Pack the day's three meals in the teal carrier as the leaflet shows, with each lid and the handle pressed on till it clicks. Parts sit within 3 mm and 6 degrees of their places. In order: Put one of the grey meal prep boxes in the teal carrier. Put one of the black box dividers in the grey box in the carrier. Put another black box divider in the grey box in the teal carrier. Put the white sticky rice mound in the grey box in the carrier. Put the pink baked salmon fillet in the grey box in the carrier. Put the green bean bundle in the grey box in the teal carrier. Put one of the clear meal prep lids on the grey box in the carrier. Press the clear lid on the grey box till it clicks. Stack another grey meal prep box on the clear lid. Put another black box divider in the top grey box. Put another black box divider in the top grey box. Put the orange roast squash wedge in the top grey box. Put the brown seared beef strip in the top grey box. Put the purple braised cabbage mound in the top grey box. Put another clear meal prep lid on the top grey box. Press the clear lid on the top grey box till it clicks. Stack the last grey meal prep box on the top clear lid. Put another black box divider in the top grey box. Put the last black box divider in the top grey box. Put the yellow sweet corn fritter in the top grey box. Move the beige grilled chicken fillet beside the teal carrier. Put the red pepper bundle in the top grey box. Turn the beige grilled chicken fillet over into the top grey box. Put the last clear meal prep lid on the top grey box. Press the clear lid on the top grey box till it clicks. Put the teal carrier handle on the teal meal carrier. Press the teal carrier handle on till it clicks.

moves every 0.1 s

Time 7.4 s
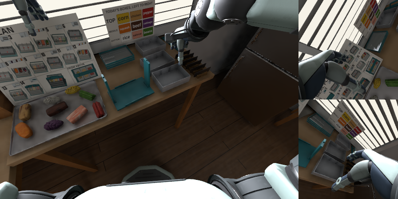C555 R528567345498600505482494598074t513495604i520579606m505582605r491534556e580505269 L420539345500600500518500402081t513510603i518411604m503411605r489410602e418508258 E496555

R513547511509489503500t500510501i500489500m500489500
R513547511509488502500i500489500m500489500
R512546510509488502500t500505499i500489500m500489500
R512546510508488503500t500507499i500489500m500489500
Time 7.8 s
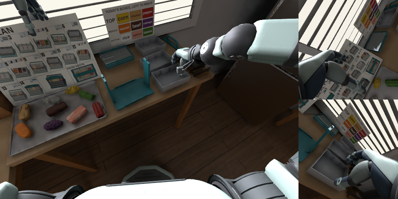C555 R533588350492598517466481592050t513505605i520566606m505569605r491534556e593515276 L420539345500600500518500402081t513510603i518411604m503411605r489410602e418508258 E496555

R513546510508489503500t500509499i500489500m500489500e530540517
R513544510508490502500t500509500i500495500m500489500e528541515
R509535507506493501500t500510500i500495500m500495500
R504524503503496501500t500511500m500496500
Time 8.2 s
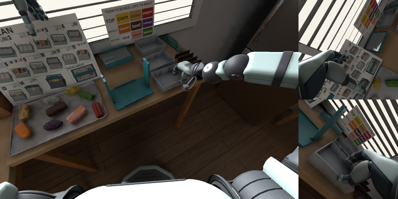C555 R537605354487596525455472585030t513516605i520557606m505558605r491534556e603531282 L420539345500600500518500402081t513510603i518411604m503411605r489410602e417508257 E496555

R500513500t500509499i500493499m500495499r500500499
R499503499501499500500t500500499i500499500m500498500r501500500
R500499499t500501500r501500500
Rt500501500r500500501
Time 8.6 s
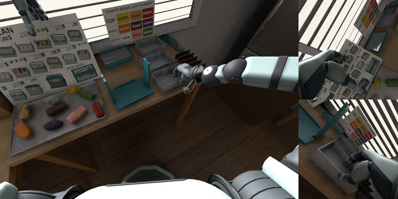C555 R537607355486596526454471584023t513520604i520555605m505556605r492534555e605533283 L420539345500600500518500402081t513510603i518411604m503411605r489410602e417508258 E496555

R500501499
R500507498
R501513498
R501515499
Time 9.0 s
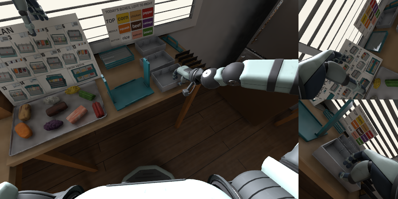C555 R537611354486596526454471584021t513522604i520556606m505556605r492534556e605535284 L420539345500600500518500402081t513510603i518411604m503411605r489410602e417508258 E496555

R501513499i500497500m500498500
R500508499t500504501i500494500m500495500
R500504499m500495500
Rt500504500i500494500m500495500
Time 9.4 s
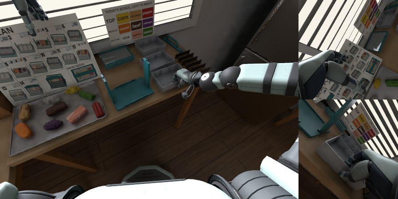C555 R537614354486596526455471584013t513525605i520550606m505552605r492534556e605537285 L420539345500600500518500402081t513510603i518411604m503411605r489410602e417508258 E496555

Rt500506500i500494500m500495500
Rt500506500i500494500m500495500
Ri500494500m500495500
Rt500506500m500494500
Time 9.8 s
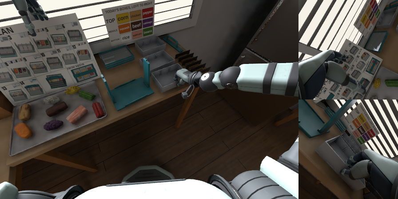C555 R537614354486596526455471584002t513531605i520545606m505546606r492534556e605537285 L420539345500600500518500402081t513510603i518411604m503411605r489410602e417508258 E496555

Rt499506499i500498499
Rt500505498i499496498m500499499r500500499
Rt501511496i498493497m499497497r500500497
Rt502516494i498491497m499494496
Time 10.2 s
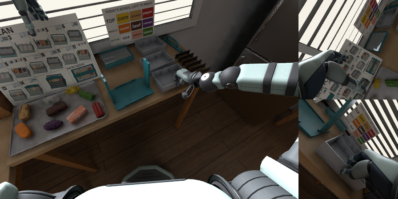C555 R537614354486596526454471584000t513532605i520544606m505544605r492534554e604537285 L420539345500600500518500402081t513510603i518411604m503411605r489410602e417508258 E496555

Rt502515494
Rt502515494i498491497m500493497r500500498
Rr500500498
R499498498i497491496r500500498
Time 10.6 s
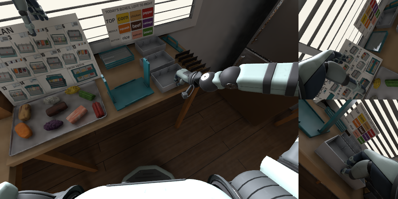C555 R537614354486596526455471584000t513532605i521543606m506544605r492534552e604537285 L420539345500600500518500402081t513510603i518411604m503411605r489410602e417508258 E496555

Rr500500498
hold
Rr500500498
hold
Rm499493496r500501498
R500493499
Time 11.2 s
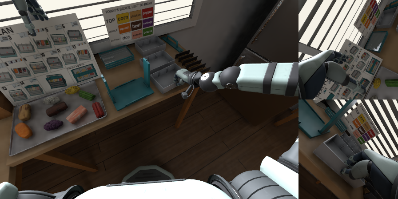C555 R537614354486596526454471584000t513532605i521542605m506544605r492534549e604537285 L420539345500600500518500402081t513510603i518411604m503411605r489410602e417508258 E496555

R500482499
R500469498
R500455498t503516494i497492497r500501499
R500446498
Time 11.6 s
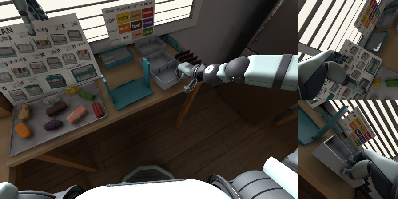C555 R537602354486596526454471584000t513532604i521543605m506544605r492535548e605530280 L420539345500600500518500402081t513510603i518411604m503411605r489410602e417508257 E496555

R500444498e498479481
R500444498e497482482
R500443499
R495446497
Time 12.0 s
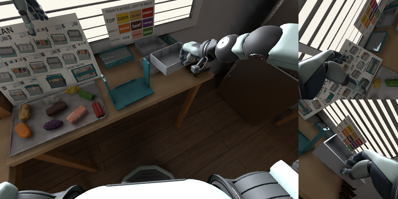C555 R537578354486596526454471584000t513532605i520543606m506544605r492536547e604521272 L420539345500600500518500402081t513510603i518411604m503411605r489410602e417508258 E496555

R486449492501500501500
R474463486502499501500
R460480481502498501500
R452496478502498501500
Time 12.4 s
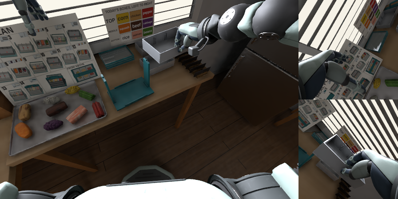C555 R527562349485595527453469583000t513532605i520543606m506544605r492536547e597513268 L420539345500600500518500402081t513510603i518411604m503411605r489410602e417508258 E496555

R449502477503498502500
R449504477504498502500
R450504476503498502500e467487509
R451504476503497502500
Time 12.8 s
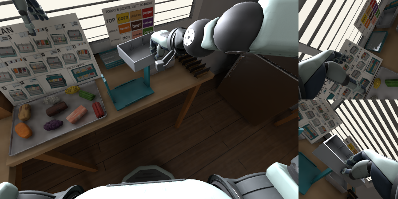C555 R505564339482594530452465580000t513532605i520543606m506544605r492536547e584507270 L420539345500600500518500402081t513510603i518411604m503411605r489410602e418508258 E496555

R451504477503497502500
R460506481503498502500
R475511487
R490511493t504516494m498492495
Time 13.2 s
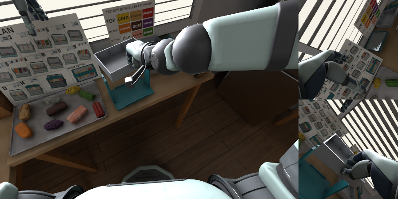C555 R488567332479592533451461578000t513532605i520543606m506544605r492536547e569503271 L420540345500600500518500402081t513510603i518411604m503411605r489410602e418508258 E496555

R498506497
hold
hold
Rm501493497
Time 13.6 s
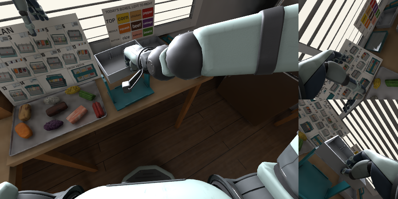C555 R487569331479592533451461578000t513532605i520543606m504544605r492536547e567503272 L420540345500600500518500402081t513510603i518411604m503411605r489410602e418508258 E496555

hold
hold
R502499499
hold
